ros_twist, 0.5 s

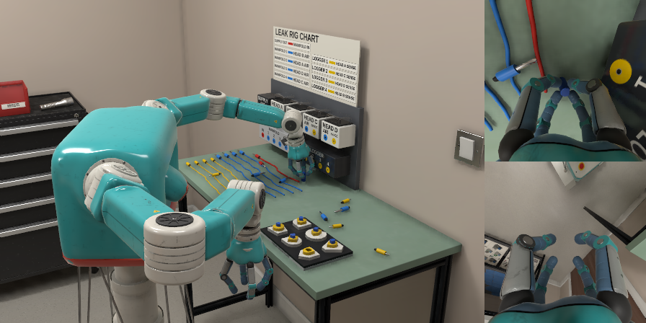R 311 -290 100, 0 0 -100, 98 18 0, 41, tips 0 -28 123, 28 0 123, 0 27 123, -27 0 123. L 543 538 32, 22 11 -97, 28 95 17, 17, tips 0 14 123, 17 0 123, 0 -16 123, -15 0 124. Base. Camera 291 -1264 752, 1 94 -35, 100 -2 -2

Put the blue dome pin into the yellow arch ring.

right_twist: {linear: {x: 0.000, y: 0.000, z: 0.000}, angular: {x: 0.00, y: 0.00, z: 0.00}}
right_gripper: {position: 0.041}
right_thumb: {thumb_x: 0.000, thumb_y: 0.000, thumb_z: 0.000}
right_index: {index_x: 0.000, index_y: 0.000, index_z: 0.000}
right_middle: {middle_x: 0.000, middle_y: 0.000, middle_z: 0.000}
right_ring: {ring_x: 0.000, ring_y: 0.000, ring_z: 0.000}
left_twist: {linear: {x: -0.001, y: -0.001, z: 0.024}, angular: {x: 0.00, y: 0.00, z: 0.00}}
left_gripper: {position: 0.000}
left_thumb: {thumb_x: 0.000, thumb_y: -0.014, thumb_z: -0.006}
left_index: {index_x: -0.017, index_y: 0.000, index_z: -0.008}
left_middle: {middle_x: 0.000, middle_y: 0.018, middle_z: -0.009}
left_ring: {ring_x: 0.020, ring_y: 0.000, ring_z: -0.010}
cmd_vel: {linear: {x: 0.000, y: 0.000}, angular: {z: 0.000}}
